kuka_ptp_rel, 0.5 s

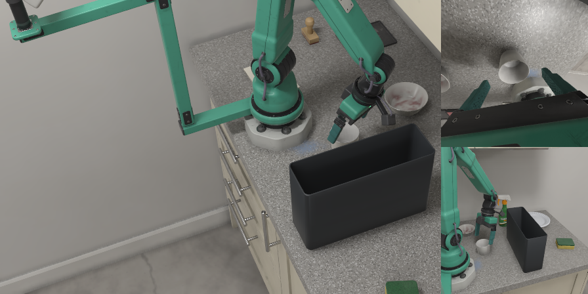R joints -40 3 141 55 14, 150 126 91, -25 -21 -94, 46 -89 8, 110. Camera 1284 -429 1385, -67 14 -73, 32 94 -11

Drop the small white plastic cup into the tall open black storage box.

PTP_REL {A1 0.05, A2 5.76, A3 3.61, A4 -9.37, A5 -0.05}
